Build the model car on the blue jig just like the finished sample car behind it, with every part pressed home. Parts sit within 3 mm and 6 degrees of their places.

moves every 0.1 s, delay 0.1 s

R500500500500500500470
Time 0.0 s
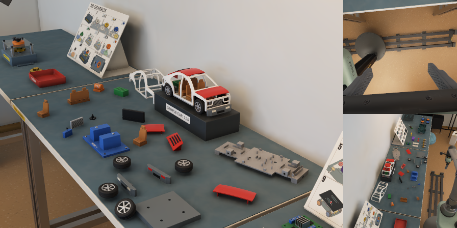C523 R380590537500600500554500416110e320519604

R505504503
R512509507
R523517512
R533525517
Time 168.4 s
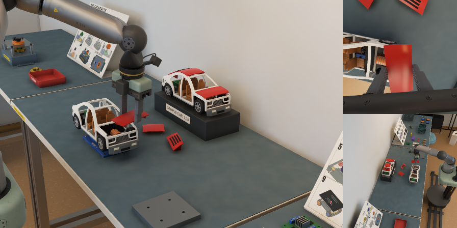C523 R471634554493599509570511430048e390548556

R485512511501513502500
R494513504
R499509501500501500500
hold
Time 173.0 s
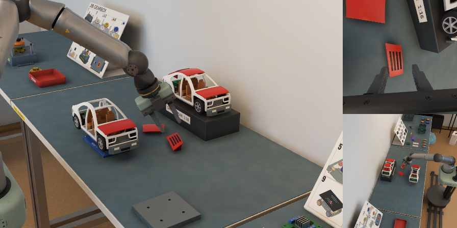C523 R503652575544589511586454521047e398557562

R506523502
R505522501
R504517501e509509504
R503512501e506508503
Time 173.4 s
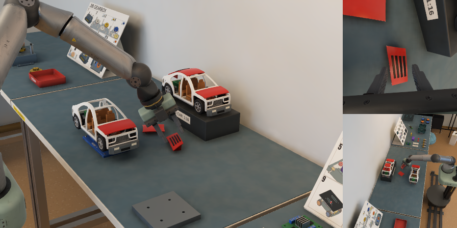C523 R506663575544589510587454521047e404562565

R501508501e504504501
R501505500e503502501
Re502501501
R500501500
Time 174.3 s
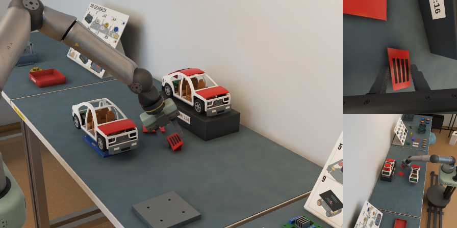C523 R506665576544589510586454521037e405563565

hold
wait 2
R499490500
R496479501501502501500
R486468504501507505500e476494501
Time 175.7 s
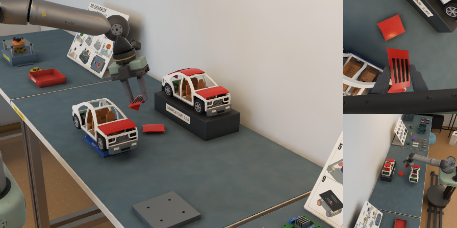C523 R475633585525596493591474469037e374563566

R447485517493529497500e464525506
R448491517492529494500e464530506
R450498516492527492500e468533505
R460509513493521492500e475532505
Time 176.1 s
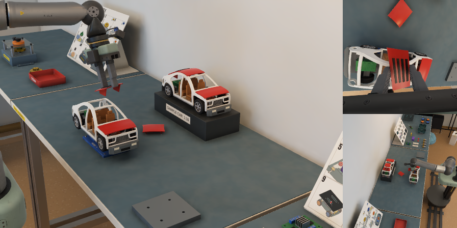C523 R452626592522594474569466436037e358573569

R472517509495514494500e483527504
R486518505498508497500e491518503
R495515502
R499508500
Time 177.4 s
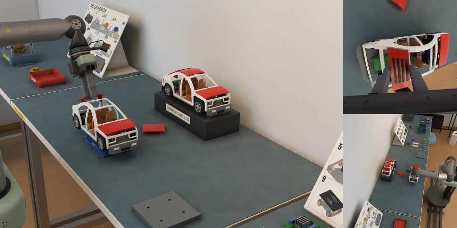C523 R439637597525589462548454425037e348587571

hold
hold
hold
R500500500500500500510
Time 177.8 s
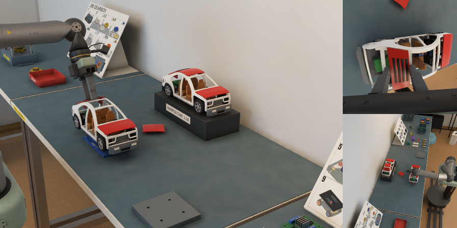C523 R439639597525589462548455425037e348588571

R500500500500500500505
hold
hold
R499498501
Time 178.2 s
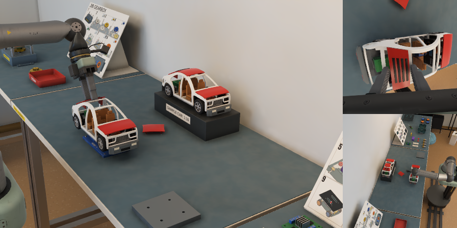C523 R439639597525589462548455425042e348588571

R498493503
R498491504
hold
hold
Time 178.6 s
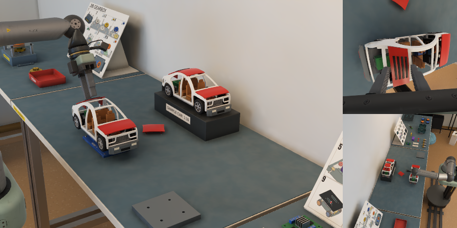C523 R439637598525589462548455425042e348587570

R500500500500500500460
R500500500500500500460
R500500500500500500473
hold
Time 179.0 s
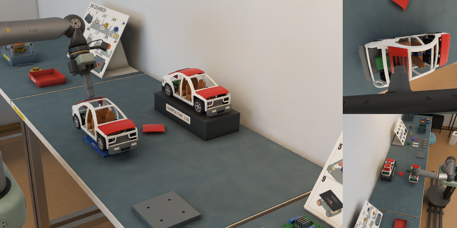C523 R439637598525589462548455425000e348587570

hold
R501503498
R502506497e500506502
R502507498
R501506499
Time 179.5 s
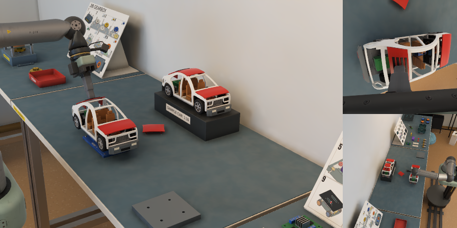C523 R439638597525589462548455425000e348588571

R501508499
R501509499
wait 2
R500504500
R500501500
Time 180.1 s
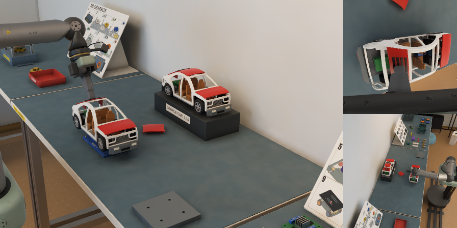C523 R439638597525589462548454425000e348588571

R500500500
hold
R500500500
hold
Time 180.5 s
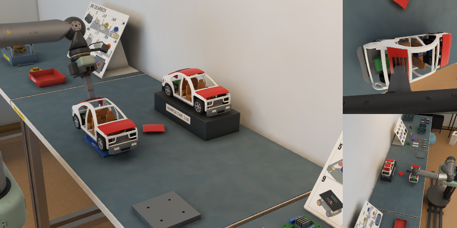C523 R439638597525589462548454425000e348588571

R500498500
R501490500
R504481501501501500500
R515480502504504501500e516489503
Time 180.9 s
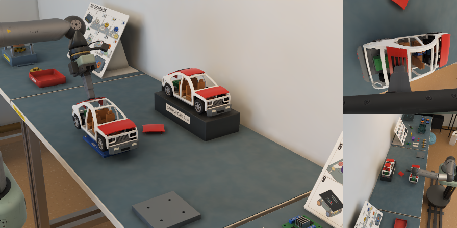C523 R439636597525589462548454425000e349587571

R527487503508508502540e527490507
R540501505512511502540e538492510
R549512506514514503540e548495511
R553520507515516504540e554499511
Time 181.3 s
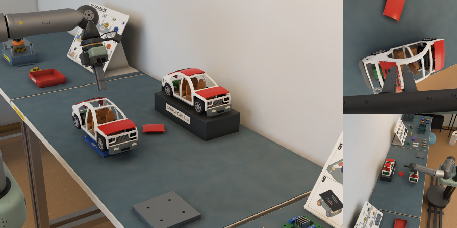C523 R453632599518594472538467414040e366582575

R554523507515516504531e556501508
R553524506515516505500e557504505
R550525506514515506500e557507502
R540527505511512505500
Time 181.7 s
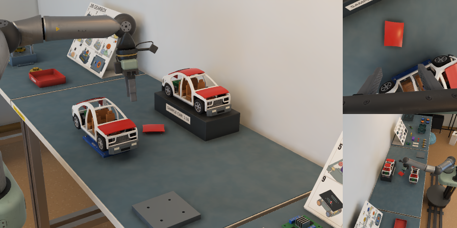C523 R474641602507599488519487403071e385583577

R528527504508509503500
R516522503504505502500
R507517502502502501500
R502509501
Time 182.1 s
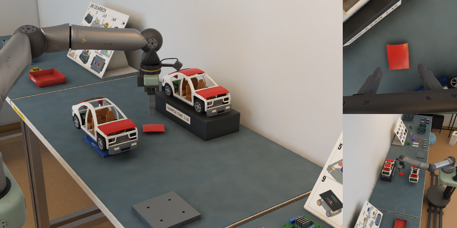C523 R488652603500600499505499400071e402587577

hold
hold
hold
R500510501
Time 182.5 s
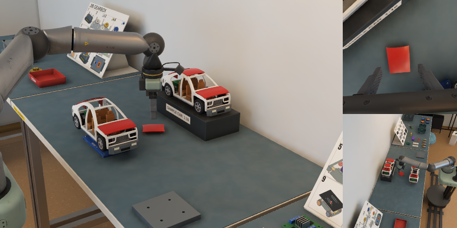C523 R488654603500600500505500400071e402588577

R500520502e500512503
R500524501e500515504
R500522500
R500518500
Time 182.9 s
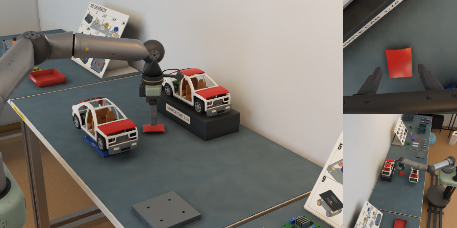C523 R488661604500600500505500400071e402592578

R500513500
R500508500
R500505500
hold
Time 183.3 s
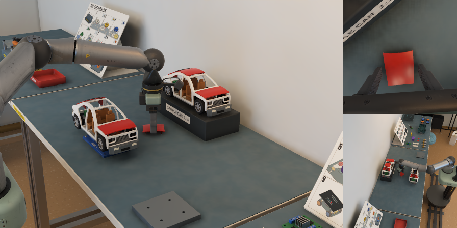C523 R488667604500600500505500400071e402594579

R500501500
hold
R500500500500500500474
hold
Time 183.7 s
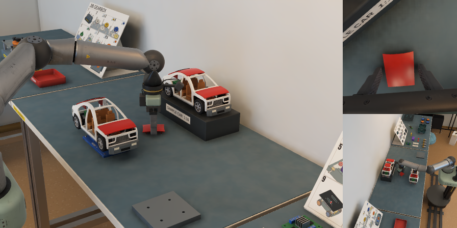C523 R488668604500600500505500400059e402595579

hold
hold
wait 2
R500490500
R500479500e498491498
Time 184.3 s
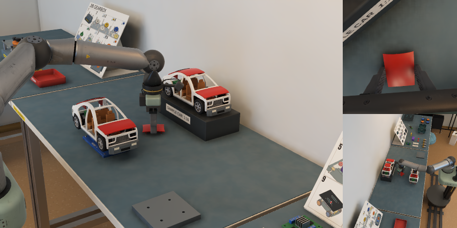C523 R488667604500600500505500400055e402595579

R498465499500499500500e496485497
R494455498500498500500e493479496
R485451493500495500500
R475455489500491500500
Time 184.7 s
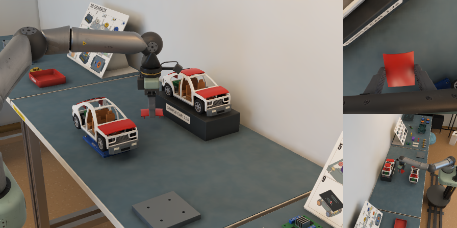C523 R486650603500600500508500400055e400588577

R465462485500488500500
R458469482499485501500e458474491
R455474480499484501500e455477489
R454477479499484500500e454475484
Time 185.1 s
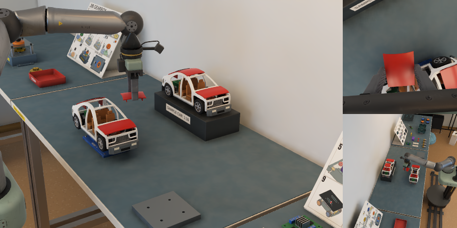C523 R470634596500600501527501404055e385574574

R455480480499484500500e456476481
R459485482499485501500e461481481
R468495485499488501500e470488485
R476504489499491500500e477495490
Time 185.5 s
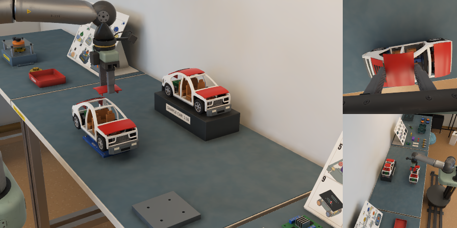C523 R450627587500600501550501414055e363563564

R487510495e487500496
R495511498500499500500e496503501
R499508500
R500503500
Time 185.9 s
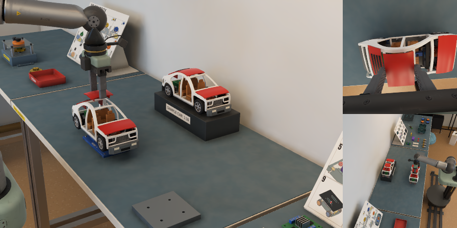C523 R447631585500600500554500416055e359563563

hold
hold
R500504500499500501500
R501508500499500502500
R501509500
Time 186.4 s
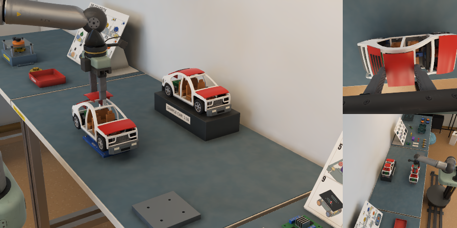C523 R447632585499600499554500416055e360564564

R500507500
R500507500
R500507500
R500504500
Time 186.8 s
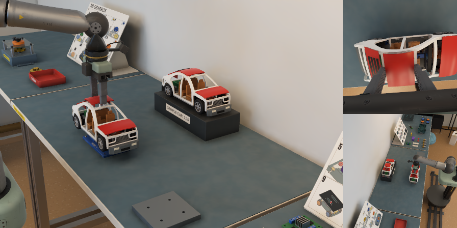C523 R447635585498600499554500416055e361564565

hold
hold
R500500500500499500510
R500500500500499500505
hold
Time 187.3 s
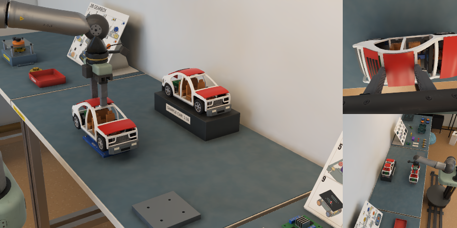C523 R447636585498600499554500416055e361565565

hold
hold
hold
R500497500
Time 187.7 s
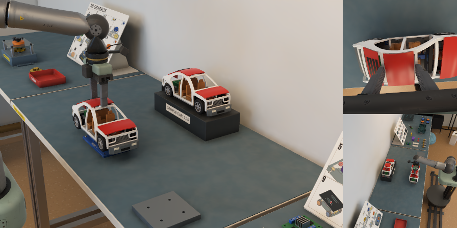C523 R447636585498600499554500416060e361565565

R500491500
R500490500
hold
hold
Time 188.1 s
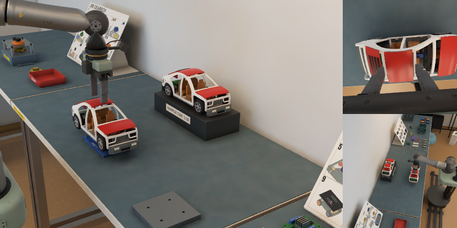C523 R447633585498600499554500416060e361563564

R500500500500501500460
R500500500500501500460
R500500500500500500460
R500500500500500500478
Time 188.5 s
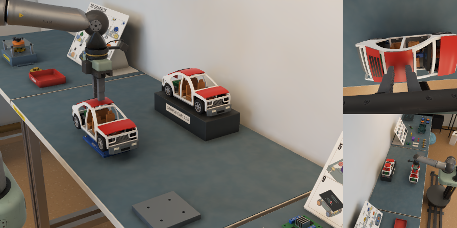C523 R447633585498600499554500416012e361563564

hold
hold
R500501500
R499504500e499505503
R499507500
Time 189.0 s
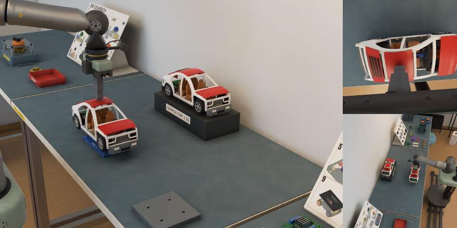C523 R447633585498600499554500416000e361563564

R500507500
R500506500
R500508500
R500509500
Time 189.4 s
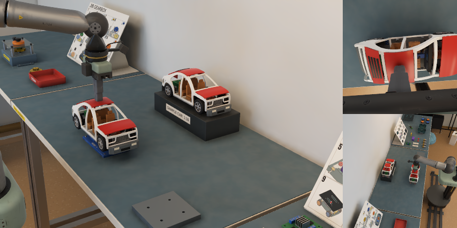C523 R447635585498600500554501416000e360565565

R500509500
R500508500
R500505500
R500501500
R500500500
hold
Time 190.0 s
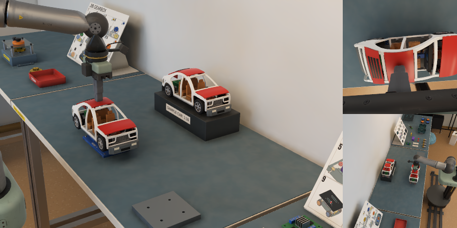C523 R447635585498600499554500416000e360564565

hold
R499490499
R495478497e494493493
R485468490e483488486
R476463485500499499540e474483478
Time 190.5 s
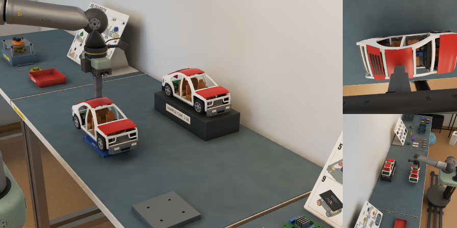C523 R445628584498600499554500416000e357561561

R473466483500499499540e472484476
R476473484500500499540e476489479
R483481489500501500540e482494485
R488488493500500500530
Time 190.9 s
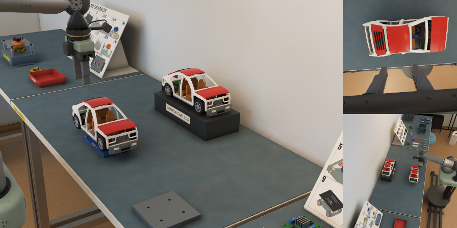C523 R434614577500600500554500416064e346556552

R495495497
hold
hold
R500500500
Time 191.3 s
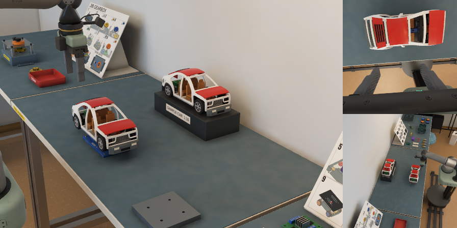C523 R432612576500600500554500416079e345555551

hold
hold
hold
hold
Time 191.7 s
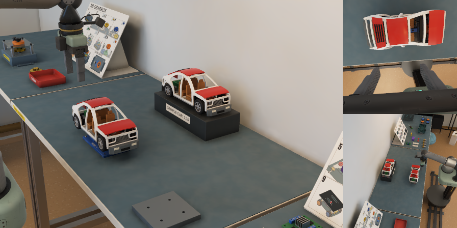C523 R432612576500600500554500416079e345555551

hold
hold
hold
hold
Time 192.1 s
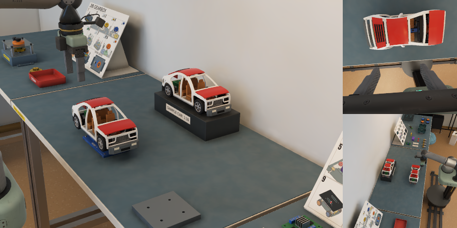C523 R432612576500600500554500416079e345555551

done
